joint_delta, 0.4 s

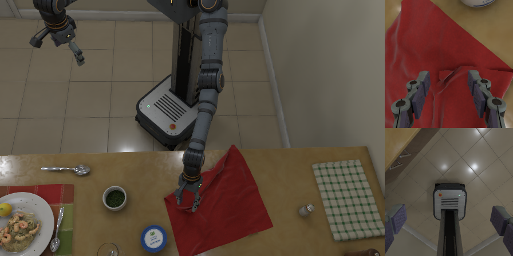R joints 106 -23 11 7 -115 25, 607 27 406, 0 0 -100, 0 -100 0, 106. L joints 47 37 39 19 -65 -16, 637 622 65, 37 29 -88, 22 -95 -22, 52. Torso joints 809. Camera 918 759 1295, -39 -24 -89, -66 75 8

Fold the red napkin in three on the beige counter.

L511497466499523675500
